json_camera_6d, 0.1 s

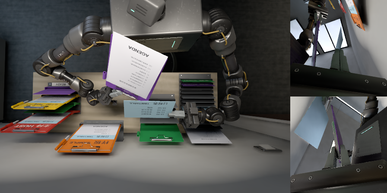R -121 -25 918, 76 -15 -63, 34 -73 60, 12. L 116 79 843, -99 -6 -13, 2 84 -54, 0. Base. Camera 2106, -1 -4 -100
{"right": {"position": [-0.121, -0.025, 0.918], "rotation": [0.547, 0.669, 0.502, 0.342, -0.727, 0.596], "gripper": 0.012}, "left": {"position": [0.116, 0.079, 0.843], "rotation": [-0.140, 0.542, 0.829, 0.018, 0.838, -0.545], "gripper": 0.000}, "base": [0.000, 0.000, 0.000]}

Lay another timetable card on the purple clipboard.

{"right": {"position": [-0.121, -0.025, 0.917], "rotation": [0.550, 0.667, 0.503, 0.345, -0.730, 0.590], "gripper": 0.000}, "left": {"position": [0.061, 0.044, 0.836], "rotation": [-0.169, 0.382, 0.909, -0.193, 0.891, -0.411], "gripper": 0.000}, "base": [0.000, 0.000, 0.000]}
